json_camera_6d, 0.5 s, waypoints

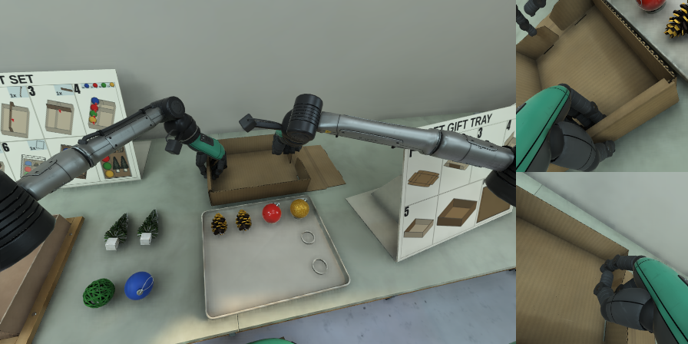R 62 -31 579, -3 70 71, 2 -71 71, 0, tips 32 78 94, 29 109 121, 5 41 64, -10 38 59, -22 38 54. L -142 8 628, -20 71 68, -96 1 -29, 5, tips 15 -36 124, 22 -56 126, 4 -57 125, -13 -56 121, -28 -54 109. Base. Head -14 38. Camera 483, 3 -70 -72
{"right": {"position": [0.062, -0.031, 0.579], "rotation": [-0.999, -0.039, -0.010, 0.021, -0.709, 0.705], "gripper": 0.000, "thumb": [0.032, 0.078, 0.094], "index": [0.029, 0.109, 0.121], "middle": [0.005, 0.041, 0.064], "ring": [-0.010, 0.038, 0.059], "little": [-0.022, 0.038, 0.054]}, "left": {"position": [-0.142, 0.008, 0.628], "rotation": [0.207, 0.705, -0.678, -0.958, 0.007, -0.286], "gripper": 0.005, "thumb": [0.015, -0.036, 0.124], "index": [0.022, -0.056, 0.126], "middle": [0.004, -0.057, 0.125], "ring": [-0.013, -0.056, 0.121], "little": [-0.028, -0.054, 0.109]}, "base": [0.000, 0.000, 0.000], "head": [-0.243, 0.664]}

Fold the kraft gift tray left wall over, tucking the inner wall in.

{"right": {"position": [0.064, -0.033, 0.578], "rotation": [-0.998, -0.058, 0.008, 0.047, -0.707, 0.705], "gripper": 0.000, "thumb": [0.033, 0.078, 0.094], "index": [0.028, 0.110, 0.121], "middle": [0.005, 0.041, 0.064], "ring": [-0.010, 0.037, 0.059], "little": [-0.022, 0.038, 0.054]}, "left": {"position": [-0.143, 0.008, 0.628], "rotation": [0.208, 0.705, -0.678, -0.958, 0.007, -0.287], "gripper": 0.000, "thumb": [0.017, -0.052, 0.119], "index": [0.021, -0.048, 0.123], "middle": [0.004, -0.054, 0.123], "ring": [-0.013, -0.055, 0.120], "little": [-0.028, -0.054, 0.109]}, "base": [0.000, 0.000, 0.000], "head": [-0.242, 0.664]}
